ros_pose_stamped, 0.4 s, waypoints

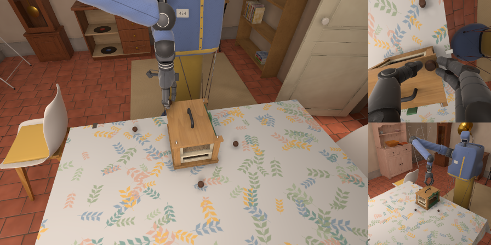R 602 -185 200, 0 0 -100, -95 30 0, 32, tips 0 -28 177, 15 26 178, -15 26 178. Base. Camera 1288 -224 785, -67 11 -73, 16 99 0
pose: {position: {x: 0.6015, y: -0.1851, z: 0.2004}, orientation: {x: 0.591, y: -0.807, z: -0.001, w: 0.000}}
gripper: {position: 0.0316}
thumb: {thumb_x: 0.0000, thumb_y: -0.0280, thumb_z: 0.1767}
index: {index_x: 0.0152, index_y: 0.0260, index_z: 0.1780}
middle: {middle_x: -0.0152, middle_y: 0.0262, middle_z: 0.1780}
base: {forward: 0.0000, left: 0.0000, turn_left: 0.000}

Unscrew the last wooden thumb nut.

pose: {position: {x: 0.6010, y: -0.1860, z: 0.1996}, orientation: {x: 0.241, y: -0.971, z: 0.002, w: 0.001}}
gripper: {position: 0.0313}
thumb: {thumb_x: 0.0000, thumb_y: -0.0280, thumb_z: 0.1768}
index: {index_x: 0.0152, index_y: 0.0262, index_z: 0.1781}
middle: {middle_x: -0.0152, middle_y: 0.0261, middle_z: 0.1780}
base: {forward: 0.0000, left: 0.0001, turn_left: 0.000}
